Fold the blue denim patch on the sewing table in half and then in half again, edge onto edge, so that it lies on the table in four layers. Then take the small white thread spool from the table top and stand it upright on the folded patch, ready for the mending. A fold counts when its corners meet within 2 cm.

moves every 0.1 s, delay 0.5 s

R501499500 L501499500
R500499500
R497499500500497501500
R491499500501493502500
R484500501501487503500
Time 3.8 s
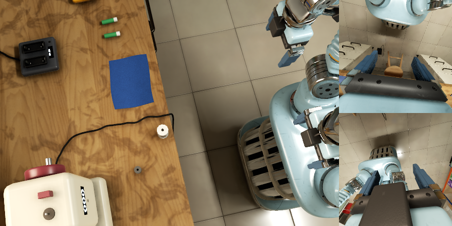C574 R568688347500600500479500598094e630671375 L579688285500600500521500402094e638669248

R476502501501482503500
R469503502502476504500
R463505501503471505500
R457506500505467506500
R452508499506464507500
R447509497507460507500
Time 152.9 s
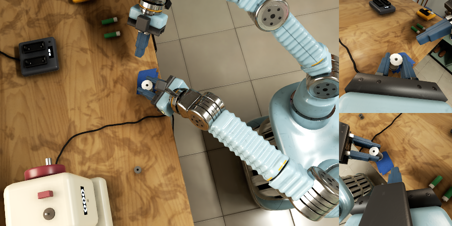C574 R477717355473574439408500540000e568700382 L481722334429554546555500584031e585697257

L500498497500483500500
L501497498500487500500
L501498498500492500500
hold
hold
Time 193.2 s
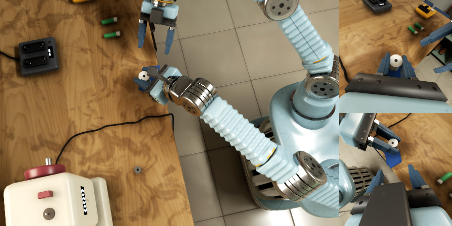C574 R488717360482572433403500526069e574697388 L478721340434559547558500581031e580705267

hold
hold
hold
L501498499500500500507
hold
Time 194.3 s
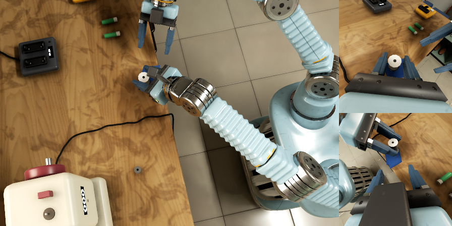C574 R488717360482572433403500526069e574697388 L478721341435559548558499581044e580705267

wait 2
L503496498
L505493496
L511487493
L517480489
L522474486
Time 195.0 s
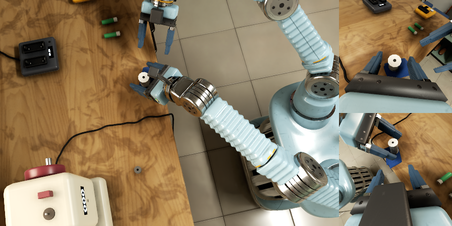C574 R488717360482572433403500526069e574697388 L478721340434558548558500581070e580705266

L523472484
L522472484
L522471485
L520472486
L517476488e513488493
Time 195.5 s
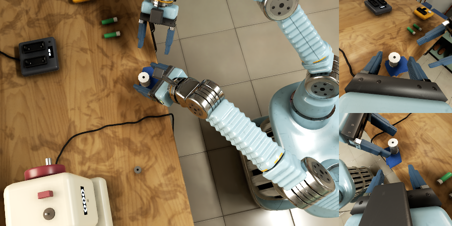C574 R488717360482572433403500526069e574697388 L482716338434558548558500581070e583701263

L512483492e509492497
hold
L503496498
hold
hold
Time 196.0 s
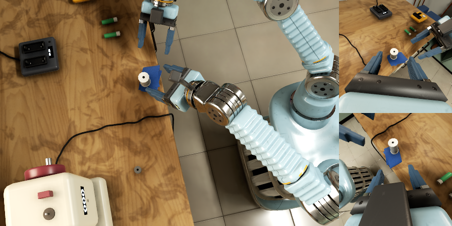C574 R488717360482572433403500526069e574697388 L492704331434558547558500581070e590692254

L501498499
hold
hold
hold
hold
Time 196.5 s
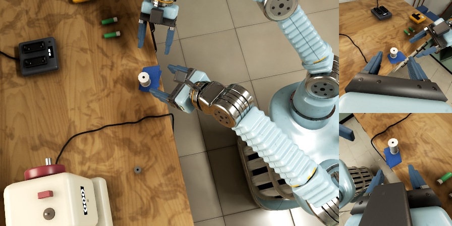C574 R488717360482572433403500526069e574697388 L494701329434558548558500581070e593690253

hold
hold
hold
hold
hold
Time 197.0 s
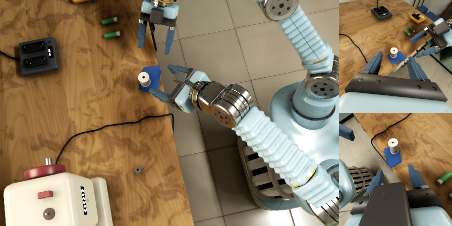C574 R488717360482572433403500526069e574697388 L494701329434558548558500581070e593690253

done
